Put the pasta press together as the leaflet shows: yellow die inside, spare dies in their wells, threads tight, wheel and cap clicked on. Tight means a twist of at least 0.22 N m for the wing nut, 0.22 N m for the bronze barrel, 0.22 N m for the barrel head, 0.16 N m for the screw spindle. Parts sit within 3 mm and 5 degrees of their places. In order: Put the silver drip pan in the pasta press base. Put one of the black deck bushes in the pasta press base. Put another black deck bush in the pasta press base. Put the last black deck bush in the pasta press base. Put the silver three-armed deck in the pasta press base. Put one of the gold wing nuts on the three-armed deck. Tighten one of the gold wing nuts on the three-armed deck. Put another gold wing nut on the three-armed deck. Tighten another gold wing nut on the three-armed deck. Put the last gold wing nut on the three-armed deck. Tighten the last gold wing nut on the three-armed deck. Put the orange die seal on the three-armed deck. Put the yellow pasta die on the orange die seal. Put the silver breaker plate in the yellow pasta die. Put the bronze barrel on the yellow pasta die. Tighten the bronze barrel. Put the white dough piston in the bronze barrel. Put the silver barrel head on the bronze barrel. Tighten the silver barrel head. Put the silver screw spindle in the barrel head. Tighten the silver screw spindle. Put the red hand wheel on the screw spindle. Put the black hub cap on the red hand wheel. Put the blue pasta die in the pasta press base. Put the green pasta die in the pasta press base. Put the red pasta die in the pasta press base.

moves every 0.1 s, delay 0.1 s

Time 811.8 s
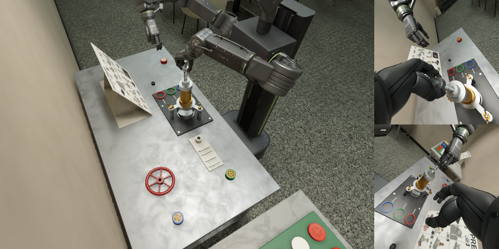C554 R463650483501600500539500408046t513510604i520568606m505568605r492534555l483533550e495625560 L498652439500600499568499427023t513480604i520444605m505445605r491464547l482465543e573617379

L501501498502551499500t498481494
L501501498502544499500
L502501498501532499500
L502501498500519500500
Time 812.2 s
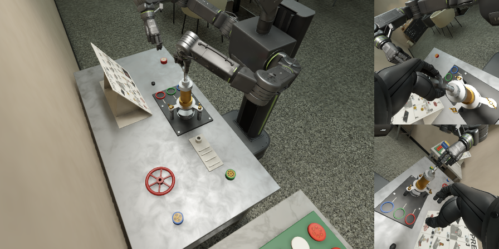C554 R463650483501600500539500408046t513510604i520568606m505568605r492534555l483533550e494625560 L498652439500600500515500401023t513479604i520444605m505444606r491464547l482465543e561628382

L501501498500509500500
hold
hold
hold
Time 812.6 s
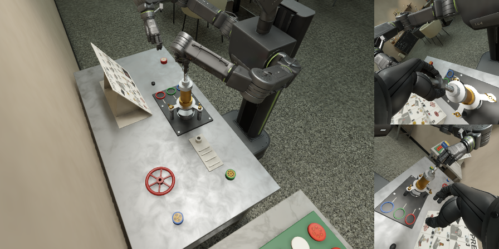C554 R463650483501600500539500408046t513510604i520568606m505568605r492534555l483533550e494625560 L498652439500600500503500400023t513479604i520444605m505444606r491464547l482465543e560627384

L501500499500500500500t498485496i499510497m500510496
Lt499494499i500504499m500504499
Lt500501500i500499500m500499500
Lt500501500m500499500
Lt500502500i499498500m500498500
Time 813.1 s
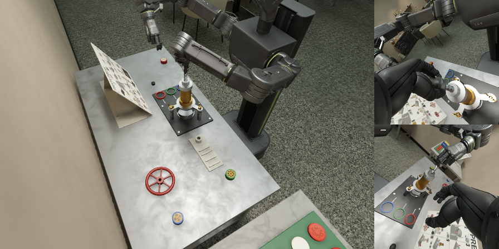C554 R463651483501600500539500408046t513510604i520568606m505568605r492534555l483533550e494625560 L498652439500600501503501400027t513481604i521442606m505442606r491464547l482465543e560627384

Lt500502500i499498500m500498500
Lt500505500i499495500m500495500r500500501l500500501
Lt500510500i500489499m500489499r500501503l500502502
Li500490499l501503503
Lr500502505l500501503
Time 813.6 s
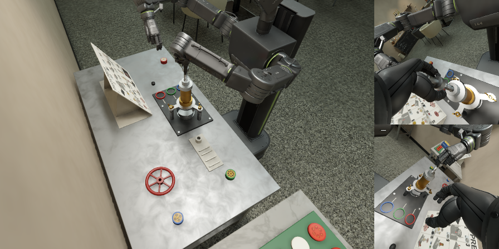C554 R463651483501600500539500408046t513510604i520568606m505568605r492534555l483533550e494625560 L497653439500600500503500400037t513485604i520436606m505437606r492464548l482465544e560627384

Lt500502500i500498500r500500503l500500502
Lr500500503l500500502
Lr500500503
Li500501500r500500502e500496502
